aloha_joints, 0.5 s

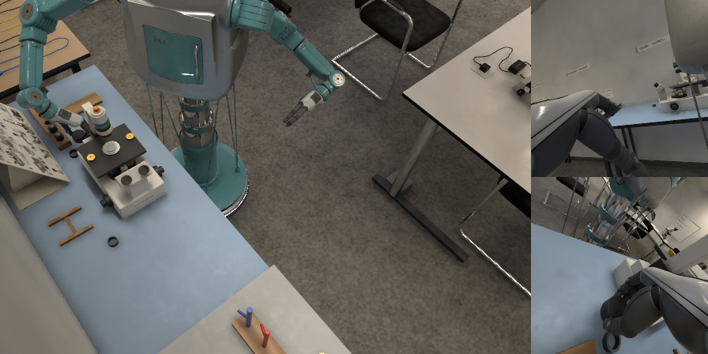R joints 23 60 -51 83 103 -64 -102, 312 -337 70, 0 0 -100, -21 98 0, 38, tips 16 19 124, 21 72 125, 3 73 125. L joints -46 4 59 82 123 -94 -88, 45 399 150, 46 -58 -67, -83 -1 -55, 96, tips 15 12 123, 21 -106 124, 4 -106 125. Torso joints 423. Base. Camera 1173 556 1471, -54 -11 -84, -28 96 6
[-0.804, 0.071, 1.030, 1.423, 2.151, -1.639, -1.534, 1.00, 0.015, 0.012, 0.123, 0.021, -0.106, 0.124, 0.004, -0.106, 0.125, 0.398, 1.040, -0.888, 1.452, 1.795, -1.115, -1.788, 0.40, 0.016, 0.019, 0.124, 0.021, 0.072, 0.125, 0.003, 0.073, 0.125, 0.423, 0.000, 0.000, 0.000]

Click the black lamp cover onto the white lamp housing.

[-0.806, 0.070, 1.031, 1.427, 2.153, -1.638, -1.532, 1.00, 0.015, 0.012, 0.123, 0.021, -0.106, 0.124, 0.004, -0.106, 0.125, 0.579, 1.182, -0.822, 1.526, 1.903, -1.296, -1.646, 0.24, 0.018, 0.051, 0.114, 0.020, 0.051, 0.118, 0.004, 0.060, 0.121, 0.422, 0.000, 0.000, 0.000]
